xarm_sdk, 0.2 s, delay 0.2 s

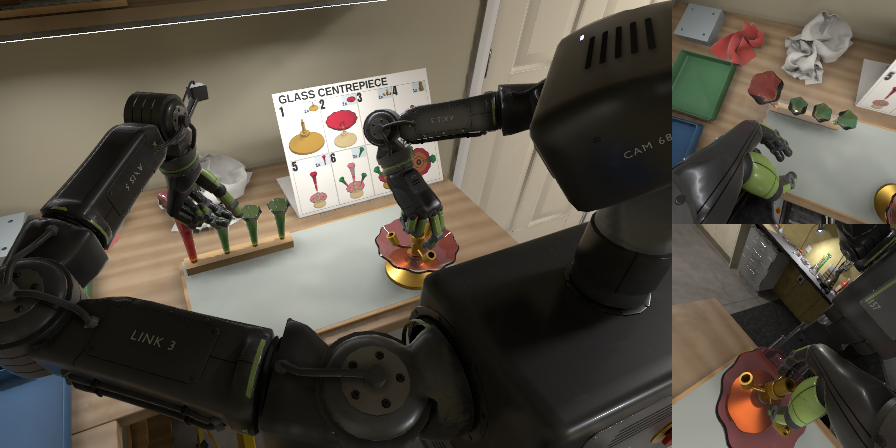R 430 -90 114, 0 1 -100, -96 -28 0, 44, tips 15 17 125, 24 76 125, 6 76 126, -10 41 65, -21 39 59. L 498 258 220, -23 -61 -76, -60 -53 60, 22, tips 15 -28 124, 24 -65 125, 6 -66 125, -10 -41 66, -21 -39 59. Base. Camera -135 324 700, 71 -30 -63, -39 -92 0
right.set_servo_cartesian([430.5, -89.7, 114.4, -179.8, 0.6, -73.9])
right.set_gripper_position(387)
right.move_thumb(14.9, 17.5, 124.7)
right.move_index(23.6, 76.1, 125.3)
right.move_middle(6.4, 76.3, 125.6)
right.move_ring(-10.1, 41.3, 64.5)
right.move_little(-21.1, 38.7, 59.0)
left.set_servo_cartesian([498.0, 258.3, 220.0, 141.9, -14.1, -37.9])
left.set_gripper_position(193)
left.move_thumb(15.2, -28.4, 123.9)
left.move_index(23.5, -64.9, 125.1)
left.move_middle(6.1, -65.7, 125.0)
left.move_ring(-9.8, -40.6, 66.4)
left.move_little(-21.1, -39.5, 59.2)
base.move(0.0, 0.0, 0.0)

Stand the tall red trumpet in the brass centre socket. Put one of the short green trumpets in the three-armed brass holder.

right.set_servo_cartesian([430.3, -90.5, 114.6, -180.1, 0.1, -22.7])
right.set_gripper_position(390)
right.move_thumb(14.7, 17.0, 124.9)
right.move_index(23.6, 75.9, 125.3)
right.move_middle(6.4, 76.5, 125.6)
right.move_ring(-10.1, 40.4, 65.5)
right.move_little(-21.1, 38.7, 59.6)
left.set_servo_cartesian([528.2, 278.4, 231.8, 153.8, -14.1, -53.0])
left.set_gripper_position(316)
left.move_thumb(15.2, -21.1, 123.9)
left.move_index(23.6, -72.3, 125.1)
left.move_middle(6.1, -72.8, 125.0)
left.move_ring(-9.9, -40.6, 66.5)
left.move_little(-21.7, -39.5, 58.5)
base.move(-0.1, 0.1, 0.0)
